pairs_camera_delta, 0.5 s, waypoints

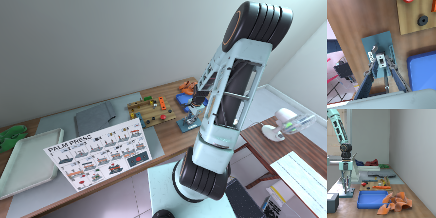R 199 77 801, 0 63 78, -40 -71 57, 26. Base. Camera 736, 0 -63 -78

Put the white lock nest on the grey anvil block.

position x=+0 y=+2 z=+4 grip=-26
